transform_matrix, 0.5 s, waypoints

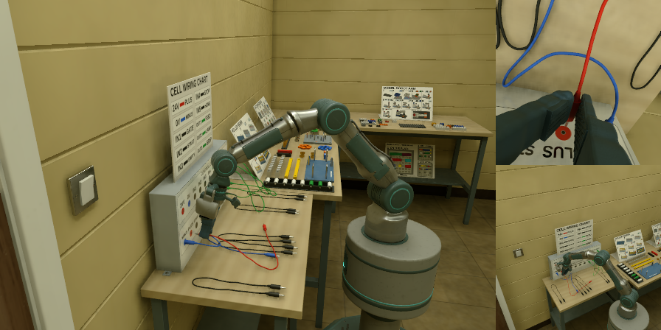R 605 400 91, 21 20 -96, -15 97 17, 8. Base. Camera 124 1365 716, 30 -89 -34, -95 -32 0
matrix: -0.967 -0.146 0.211 0.605 -0.103 0.974 0.201 0.400 -0.235 0.173 -0.957 0.091; gripper: 0.008
base: 0.000 0.000 0.000

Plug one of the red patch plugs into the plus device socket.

matrix: -0.967 -0.146 0.211 0.621 -0.103 0.974 0.202 0.401 -0.235 0.173 -0.956 0.093; gripper: 0.007
